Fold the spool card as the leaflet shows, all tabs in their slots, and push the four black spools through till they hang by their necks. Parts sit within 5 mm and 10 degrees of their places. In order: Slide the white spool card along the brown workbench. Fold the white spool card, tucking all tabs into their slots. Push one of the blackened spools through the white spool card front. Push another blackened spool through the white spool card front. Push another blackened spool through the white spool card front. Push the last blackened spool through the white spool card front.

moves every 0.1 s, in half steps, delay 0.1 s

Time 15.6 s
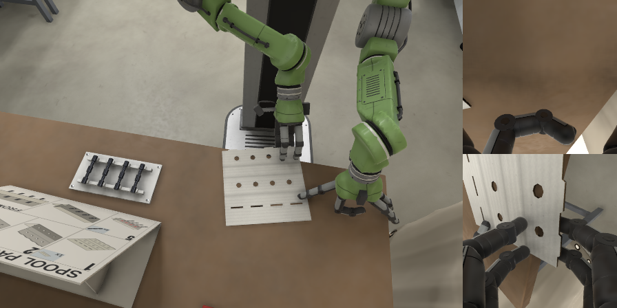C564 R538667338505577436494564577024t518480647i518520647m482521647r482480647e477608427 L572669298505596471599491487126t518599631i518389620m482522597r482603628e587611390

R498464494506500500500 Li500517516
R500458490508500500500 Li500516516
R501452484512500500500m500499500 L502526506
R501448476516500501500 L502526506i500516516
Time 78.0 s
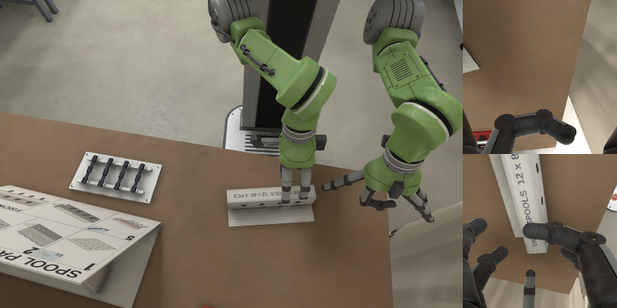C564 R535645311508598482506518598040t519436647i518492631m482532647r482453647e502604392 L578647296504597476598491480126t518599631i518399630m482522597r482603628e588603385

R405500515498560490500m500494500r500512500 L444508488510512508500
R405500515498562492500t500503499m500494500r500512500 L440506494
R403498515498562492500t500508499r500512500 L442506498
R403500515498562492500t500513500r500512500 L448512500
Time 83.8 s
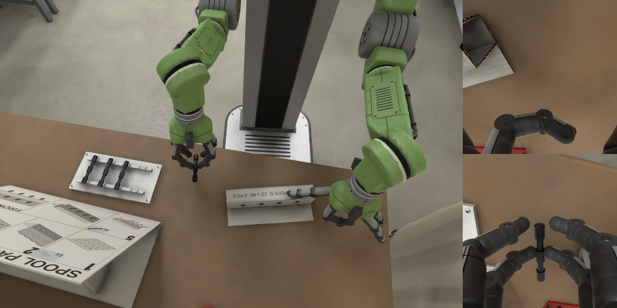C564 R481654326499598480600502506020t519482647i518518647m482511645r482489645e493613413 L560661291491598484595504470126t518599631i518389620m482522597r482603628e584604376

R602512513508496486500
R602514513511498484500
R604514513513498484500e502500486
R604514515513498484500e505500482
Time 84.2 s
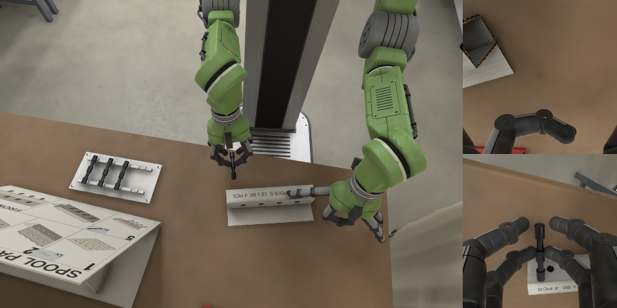C564 R504657330509599486599492509020t519482647i518518647m482511645r482489645e493614413 L560661291491598484595504470126t518599631i518389620m482522597r482603628e584604376

R602514515515498484500e507504478
R600514513515500484500e509506472
R594512507512500486500
R582512501510498488500
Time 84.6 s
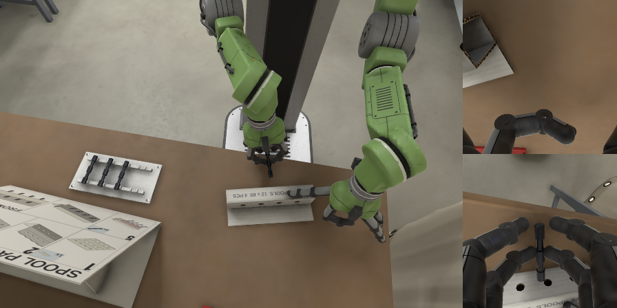C564 R526660333519598496598481508020t519482647i518518647m482511645r482489645e495614408 L560661291490598484595505470126t518599631i518389620m482522597r482603628e584605376

R555510484506500490500
R525508471
R509504478502500498500
hold
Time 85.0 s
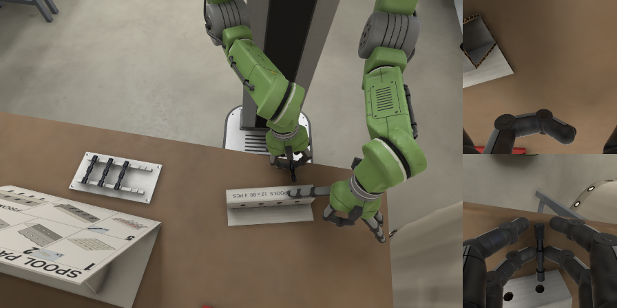C564 R539663330525597501597475508020t519482647i518518647m482511645r482489645e498615401 L560661291490598484595505470126t518599631i518389620m482522597r482603628e584605376

hold
hold
hold
R496496494500500498500
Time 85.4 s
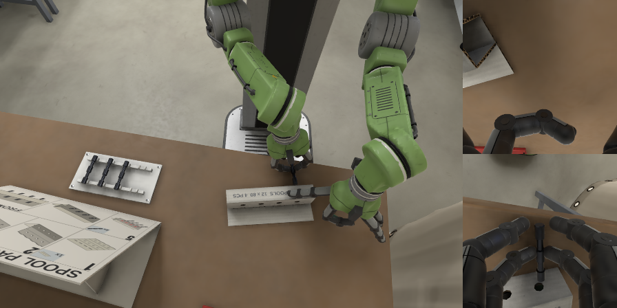C564 R539663329525597502597475508020t519482647i518518647m482511645r482489645e498615400 L560661291490598484595505470126t518599631i518389620m482522597r482603628e584605376

R494494486
R497494480502500500500
R499496476
R501498474
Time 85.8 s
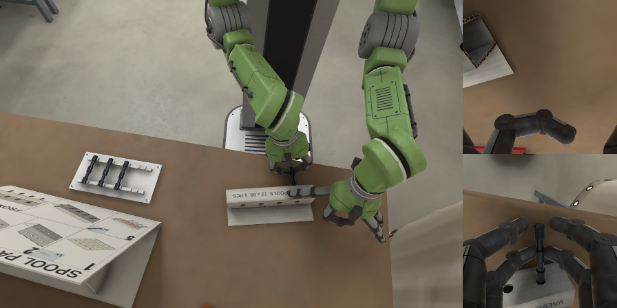C564 R539662327526597503596474507020t519482647i518518647m482511645r482489645e499614397 L560661291490598484595505470126t518599631i518389620m482522597r482603628e584605376

R503498474
R503498474
R501498478
R501498482
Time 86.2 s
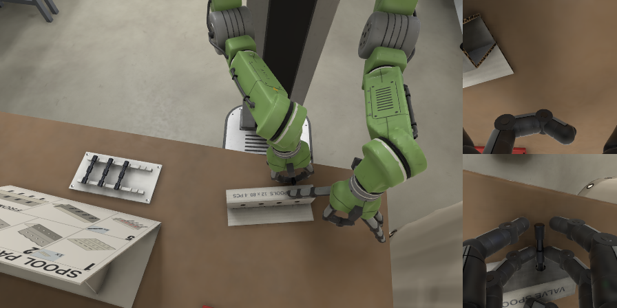C564 R539662321526597503596474507020t519482647i518518647m482511645r482489645e500613391 L560661291490598484595505470126t518599631i518389620m482522597r482603628e584605376

R500498486
R500498494
R500498498
hold
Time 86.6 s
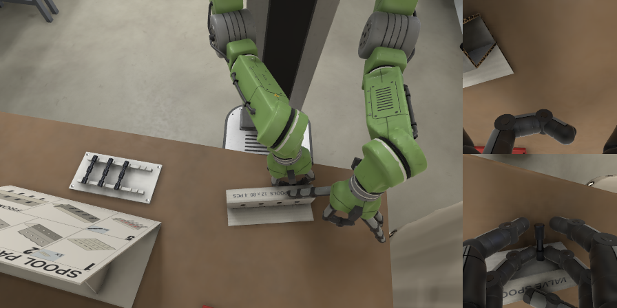C564 R539662317526597503596474507020t519482647i518518647m482511645r482489645e501612389 L560661291490598484595505470126t518599631i518389620m482522597r482603628e584605376

hold
Rm500487494r500513494
Rm500496498r500504498
Rt500499500m500501500r500499500
Rt500498500i500502500m500501500r500499500
Rt500497500i500503500m500502500r500498500
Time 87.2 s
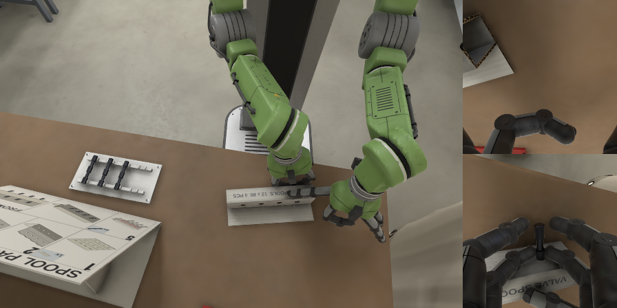C564 R539662317526597503596474507020t519482647i518518647m482512645r482488646e501612389 L560661291490598484595505470126t518599631i518389620m482522597r482603628e584605376

Rt500497500i500504500m500502500r500498500
Rm500502500r500497500
Ri500501500m500502500
R500500504r500497500
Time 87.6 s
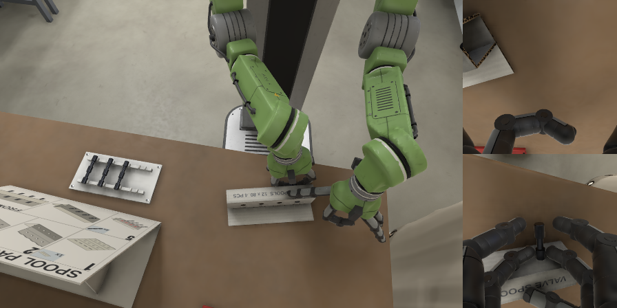C564 R539662317526597503596474507027t519478647i518522647m482514646r482486645e501612389 L560661291490598484595505470126t518599631i518389620m482522597r482603628e584605376

R499500522
R497502540t500501500m500501500
R492504550i500499500m500504501r500497501
R486504548m500504501r500496501
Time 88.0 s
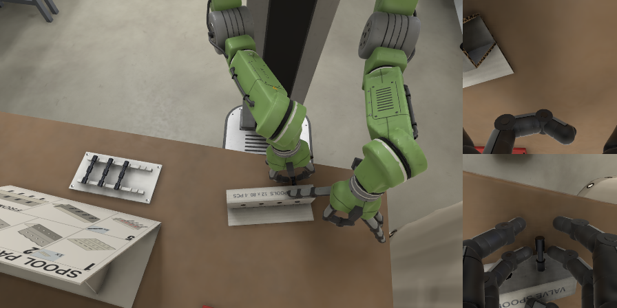C564 R539662323526597503596474507027t519479647i518522647m482516646r482483646e500613393 L560661291490598485595505470126t518599631i518389620m482522597r482603628e584605376

R477506529m500504501
R470510505
R480506485m500502500 Li500516516
R495502478
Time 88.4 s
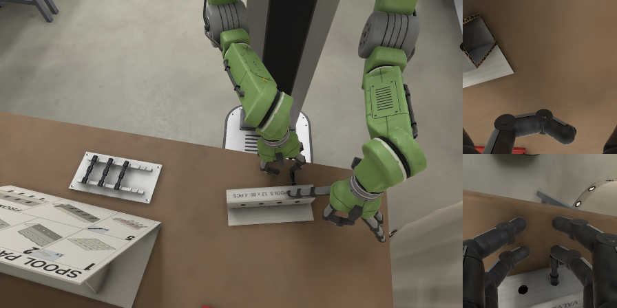C564 R534663328526597502596474507026t519479647i518521647m482520647r482480646e497615399 L560661291491598484595504470126t518599631i518389620m482522597r482603628e584605376

R501500478
R503498480
R502498488
hold
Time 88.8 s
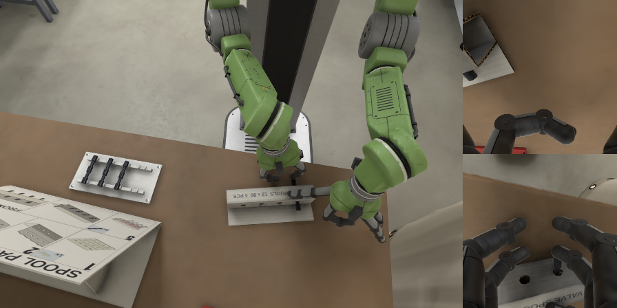C564 R534663323526597503596474507026t519479647i518521647m482521646r482480646e498614395 L560661291490598485595505470126t518599631i518390621m482522597r482603628e584605376

hold
R499488518t500502500i500498500m500499500r500501500 Li500514514
R493476532t500503499i500496499m500496499r500504499
R473464531496500504500t500510497i500486496m500487496r500513496 Li500514513
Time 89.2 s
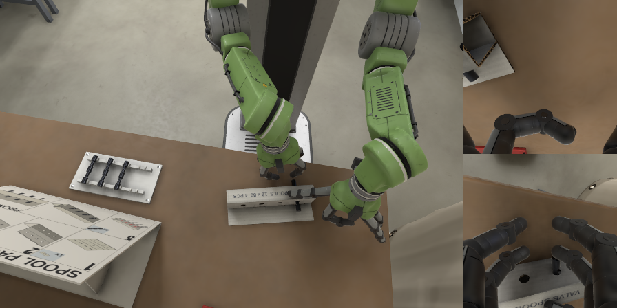C564 R533662325526597503596474507024t519480647i518520647m482521646r482480646e498614396 L560661291490598485595505470126t518599631i518390621m482522597r482603628e584605376

R449456522492500506500t500501500i500498500m500499500r500501500 Li500516515
R424466512490500510500t500506498i500491497m500492497r500508497
R406482503488502514500t500496502i500506502m500505502r500495502
R398492499488502514500
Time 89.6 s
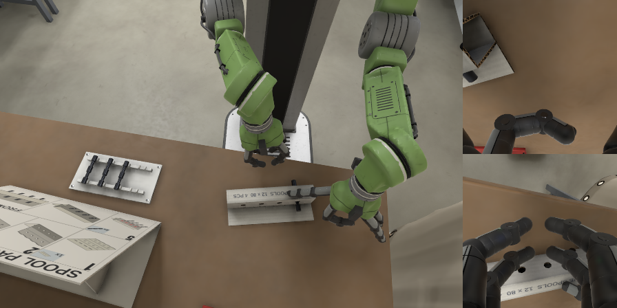C564 R520654329521598496598480509009t519486645i518512645m482513644r482488644e495612404 L560661291490598484595505470126t518599631i518389620m482522597r482603628e584605376

R396492497488502514500
R396492499487502516500e495492526
R398492499487502516500i500501500e497494522
R398494499490504514500e500496514
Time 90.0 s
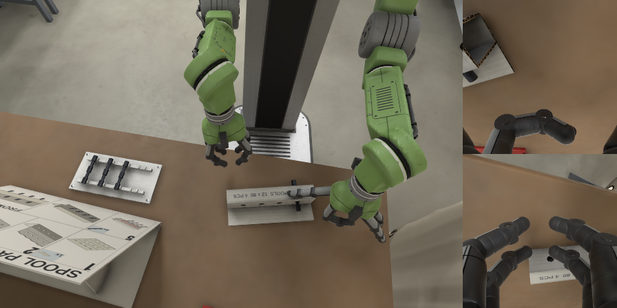C564 R500652328512598487599489509019t519482647i518518647m482518646r482483646e493612410 L560661291490598484595505470126t518599631i518389621m482522597r482603628e584604376

R398496497492506514500e498496504 Le496506508
R396496497496508514500
R396498497500508514500
R396500495504510512500
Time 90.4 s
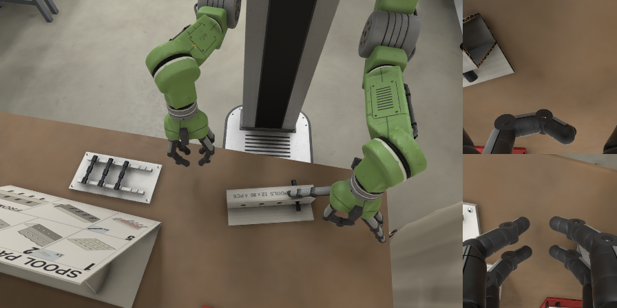C564 R474651327502598480600499505020t519482647i518518646m482518646r482483646e493611411 L560661291490598484595504470126t518599631i518389621m482522597r482603628e584604376

R396502495510512510500
R396504495516516509500
R396506493520518507500
R398508493522520507500
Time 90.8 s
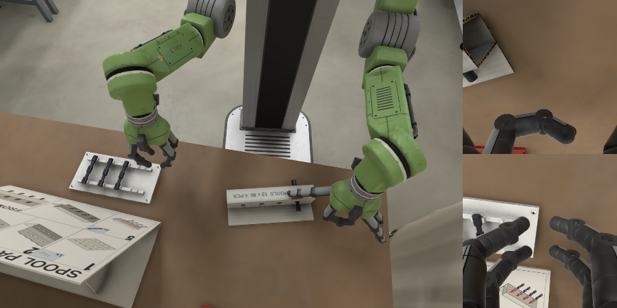C564 R454652326495599487600504497020t519482647i518518646m482518646r482483646e488609402 L560661291490598484595505470126t518599631i518389621m482522597r482603628e584604376

R404508495522518507500
R424506496518514505500
R448502496514512504500
R474500501
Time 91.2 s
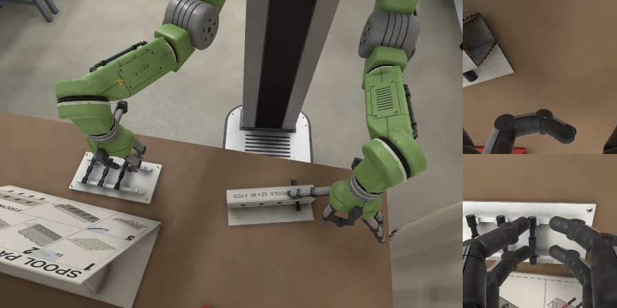C564 R433654325492600505598509484020t519482647i518518646m482518646r482483646e478604388 L560661291490598484595505470126t518599631i518389621m482522597r482603628e584604376

R492498502
hold
hold
R502514500
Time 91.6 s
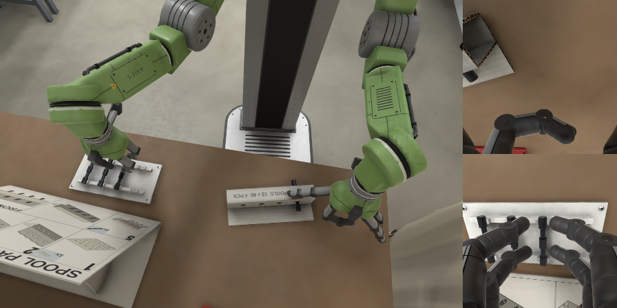C564 R431654325491599507598510483020t519482647i518518646m482518646r482483646e476603386 L560661291490598484595504470126t518599631i518389621m482522597r482603628e584604376

R502526500
R502528500
R502524500
R502520500
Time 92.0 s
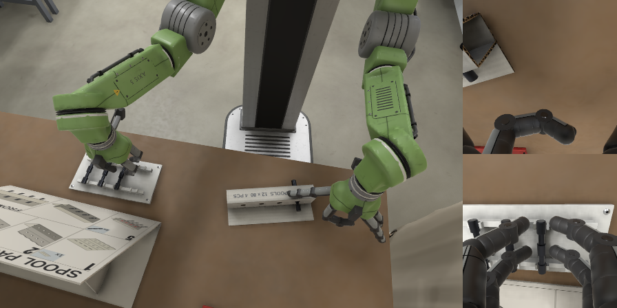C564 R431659324491599507598510483020t519482647i518518646m482518646r482483646e476605386 L560661291490598484595504470126t518599631i518389621m482522597r482603628e584604376

R502516502
R502508502
hold
hold
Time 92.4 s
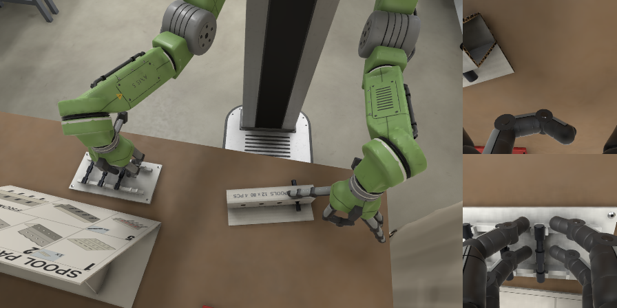C564 R431662325491599507598511483020t519482647i518518646m482518646r482483646e477607386 L560661291490598484595504470126t518599631i518389621m482522597r482603628e584604376

Rm500490500r500509500
Rm500484495r500516495
Rm500483494r500517494
Rm500482491r500518491
Rm500482491r500518491
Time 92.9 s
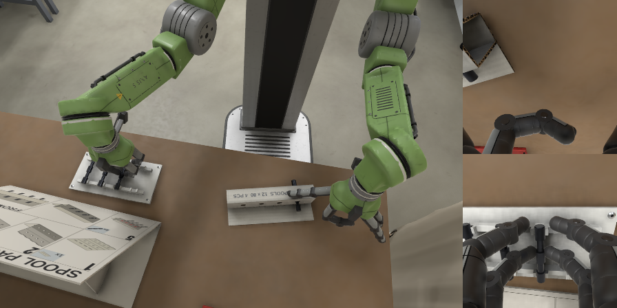C564 R431662325490599507598511483020t519482647i518518646m482512646r482489646e477607386 L560661291490598484595504470126t518599631i518389621m482522597r482603628e584604376

hold
hold
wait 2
R502476500
R506456500498498500500
